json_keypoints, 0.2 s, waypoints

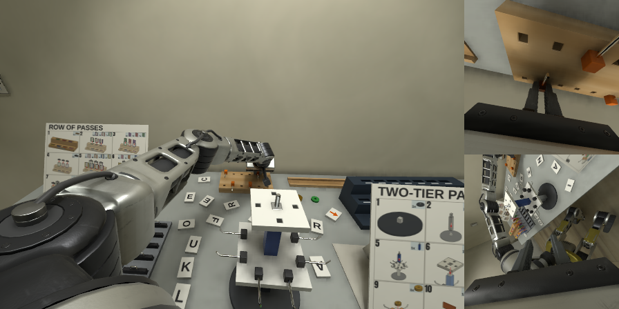R 304 -108 1132, -17 68 -71, 18 -68 -71, 36. L 644 501 804, 44 43 -79, -70 71 0, 13. Base. Head 48 29. Camera 101 68 1273, 58 65 -49, 74 -67 0
{"right": {"points": [324.7, -189.8, 1216.8, 298.9, -88.5, 1151.6, 308.8, -126.8, 1112.1]}, "left": {"points": [591.8, 448.8, 899.0, 632.6, 512.3, 804.3, 655.7, 489.0, 804.3]}, "base": [0.0, 0.0, 0.000], "head": [0.839, 0.507]}

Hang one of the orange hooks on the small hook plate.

{"right": {"points": [324.6, -190.0, 1216.6, 298.8, -88.6, 1151.6, 308.8, -126.8, 1112.1]}, "left": {"points": [591.7, 447.5, 911.0, 636.3, 507.0, 816.3, 650.8, 492.7, 816.3]}}
